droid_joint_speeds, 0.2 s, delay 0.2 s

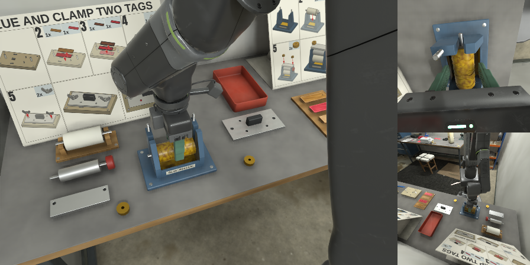R joints -1 41 92 0 47 -67, 544 -51 65, 0 0 -100, -93 37 0, 57. Torso joints 482. Base. Camera 210 187 535, 50 -47 -72, -66 -75 2

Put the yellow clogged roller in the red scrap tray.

[0.00, 0.03, 0.00, 0.00, -0.03, 0.00, 0.51, 0.000, 0.000, 0.000, 0.00]
